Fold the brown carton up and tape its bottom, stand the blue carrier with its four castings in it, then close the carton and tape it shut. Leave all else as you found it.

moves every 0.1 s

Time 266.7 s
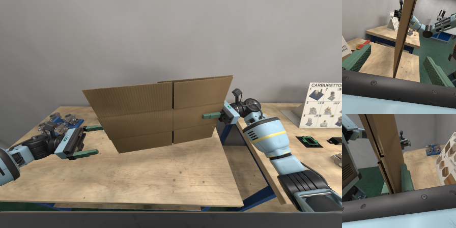C542 R534579340402500481481500598010e602600277 L431594320598500519519500402110e358566241 E500541

B500518508
B500523510
B500526511
R499499500 B500529513
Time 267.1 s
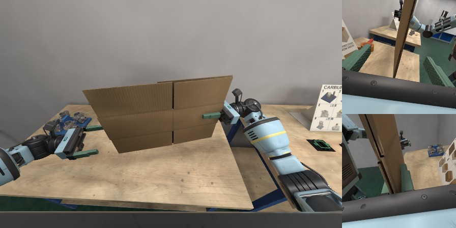C542 R534579340402500481481500598010e603600277 L431594320598500519519500402110e358566241 E500541

B500532514
B500535515
B499536515
B499536516
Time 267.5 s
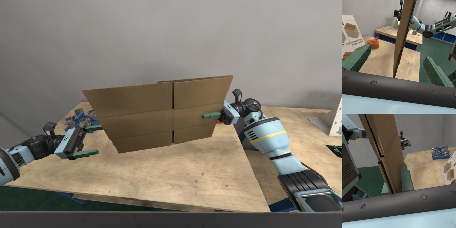C542 R534579340402500481481500598010e603600277 L431594320598500519519500402110e359566241 E500541

B500536516
B500535515
B500533514
B500530513
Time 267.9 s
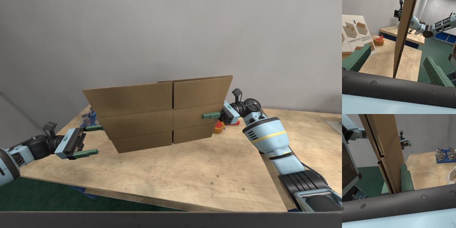C542 R534579340402500481481500598010e603600277 L431594320598500519519500402110e359566241 E500541

B500527512
B500523511
B500519509
B500514506
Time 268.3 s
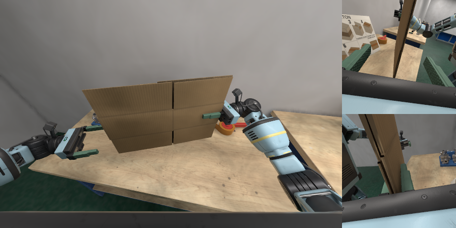C542 R534579340402500481481500598010e603600277 L431594320598500519519500402110e359566241 E500541

B500509503
hold
hold
hold
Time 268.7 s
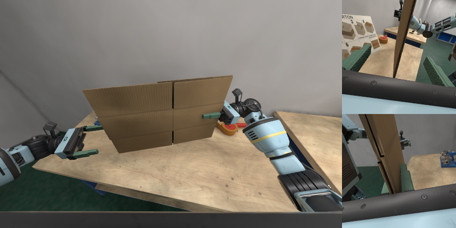C542 R534579340402500481481500598010e603600277 L431594320598500519519500402110e359566241 E500541

hold
hold
R498521500 L501514500
R498542501 L503528501
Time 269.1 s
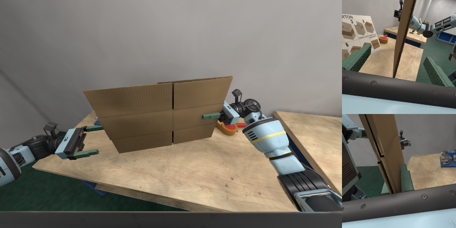C542 R534582341402500481481499598010e602601277 L431596321598500519519500402110e359567242 E500541

R497550502 L507534502
R497546502 L509531503
R497544500 L512529503
R498540500 L515526503
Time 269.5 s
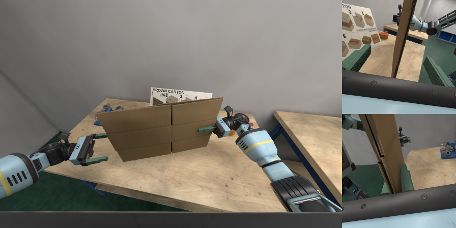C542 R533604341402500481481500598010e598606274 L435610321598500519519500402110e363577245 E500541

R499534501 L518522504
R498529501 L519519505
R499522501 L521514506
R499516500 L525511506
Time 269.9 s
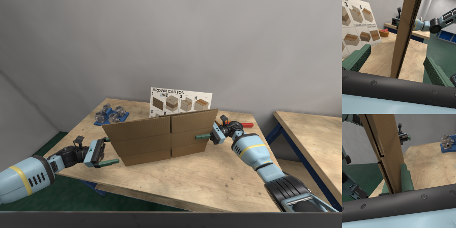C542 R532617341402500481481500598010e594608275 L443618324598500519519500402110e367585248 E500541

R500511500 L531507507
R500509500 L535505507e511511513
R500506500 L528503505
R500504500 L516503503
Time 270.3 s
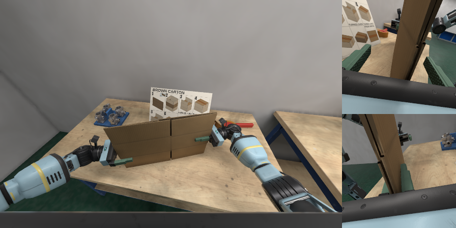C542 R532621341402499481481500598010e592608275 L456621326598500519519500402110e372590253 E500541

L506502501
L503501500
hold
hold
R499502498500498498540 L503500501500498500500
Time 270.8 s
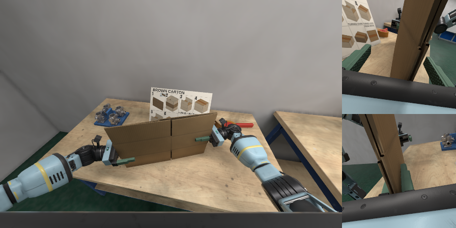C542 R533621341402499481481499598010e593608276 L458621327598500519519500402110e373590254 E500541

R499502497500496498540 L503501503500496500500
R499501497500495499540 L503500503500495499500
R497501498500495500540 L504500502500495499500
R495501497499497500540 L505500502
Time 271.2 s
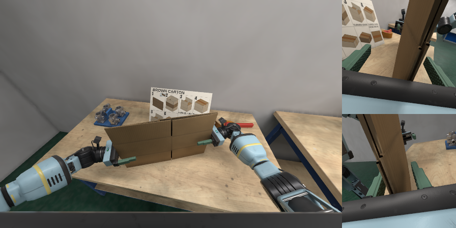C542 R533621341403500475475499597057e592606278 L458621328597500525525500403110e372591252 E500541

R493501497499498500540 L507500502
R491501497500499500539 L509500502
R489501497 L511500502
R487501497 L513500501
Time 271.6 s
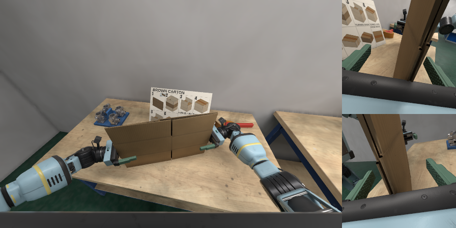C542 R533621340403500475475500597110e592606278 L458621329597501526526500403110e372591252 E500541

R485501496 L514500501
R485501496 L514500501
hold
hold
R484501500500496500500 L514500497500498500500
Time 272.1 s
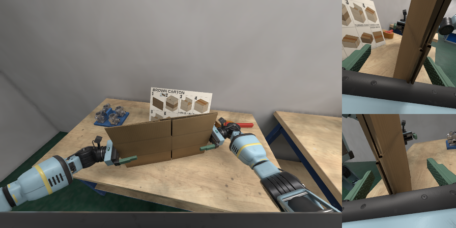C542 R533621340403500475475500597110e592606278 L458621329597500526526500403110e372591252 E500541

R482502504500494500500 L516500493500495500500
R481502505500493500500 L516500492500494500500
R481502503500493500500 L516500494500494500500
R484503501500493499500 L513500497500494500500
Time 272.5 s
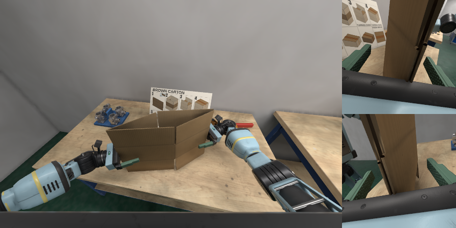C542 R530621343405499468468500595110e585601286 L461621325594501533533500406110e371592248 E500541

R490503501500494499500 L507501499500495499500
R494502500500496499500
hold
R495503498500501500500 L503501503501502500500
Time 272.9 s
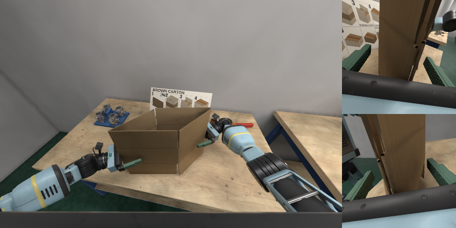C542 R529621344407500463463500593110e582598290 L462621325593501537537500407110e371593246 E500541

R496502497500503500500 L503501504501504500500
R497502495499504500500 L502501505500505499500
R498501493499505500500 L501501507500505499500
R499501491500505500500 L501500509500506499500
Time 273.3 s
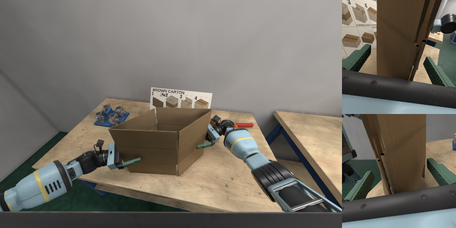C542 R529621342405500469469500595110e587603283 L462621327595501531531500405110e372592249 E500541

R499500490500505500500 L501500509500506499500
R499500493 L501500506
hold
hold
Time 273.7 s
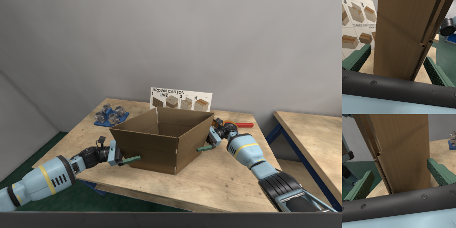C542 R529621339404500474474500596110e590607277 L462621329596500526526500404110e374593253 E500541

hold
R498500499 L502500501
R497501499 L503500501
R495501499 L504499501
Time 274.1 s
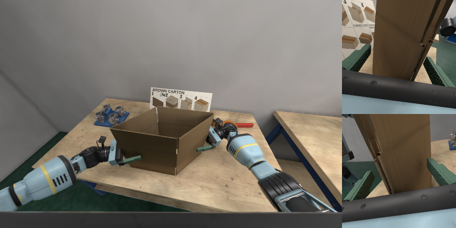C542 R528621339404500474474500596110e590607277 L463622329596500526526500404110e374593253 E500541

R494501498 L505499501
R494500498 L505499501
hold
R501501500 L498499500
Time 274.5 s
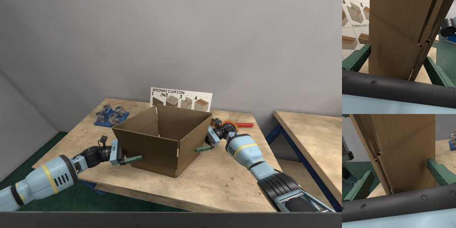C542 R527621339404500474474500596110e590608277 L464621329597500526526500403110e375593254 E500541

R507501502 L492500499
R515500504 L485500496
R521500505 L480500494
R526501507 L474501493e490488492
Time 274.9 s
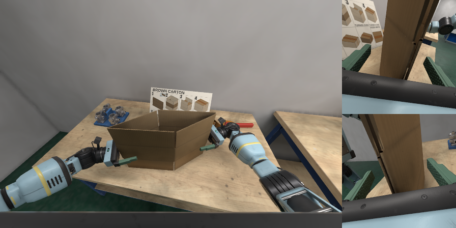C542 R534621341404500474474500596110e591606279 L457621327596500526526500404110e372592251 E500541

R529501509 L470501492
R533500510 L465500492
R535502509 L465502491
R523500506 L477500494
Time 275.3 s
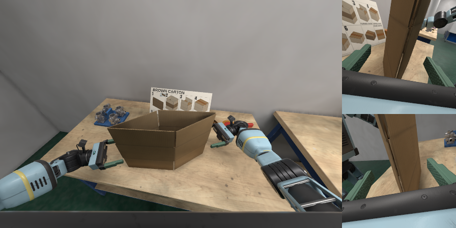C542 R549622345403500474474500597110e593599285 L442622324596500527527500404110e367586246 E500541

hold
hold
hold
hold
hold
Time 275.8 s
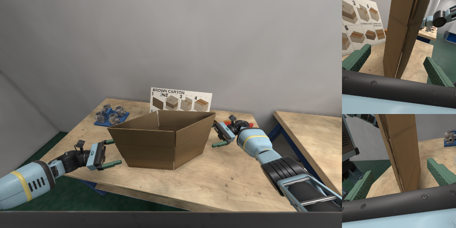C542 R549622345404500474474500596110e593597286 L442622324596500526526500404110e367585246 E500541

R500500500500500500460 L500500500500500500460
R500500500500500500460 L500500500500500500460
R500500500500500500460 L500500500500500500460
R500500500500500500460 L500500500500500500460
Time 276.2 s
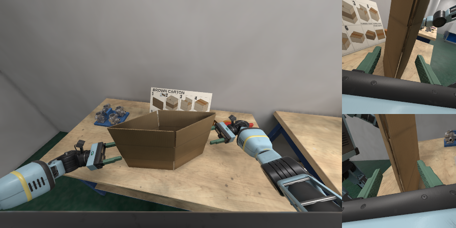C542 R549622345404500474474500596066e593597286 L442622324596500526526500404064e367585246 E500541

R500500500500500500460 L500500500500500500460
R500500500500500500460 L500500500500500500460
R500500500500500500473
hold
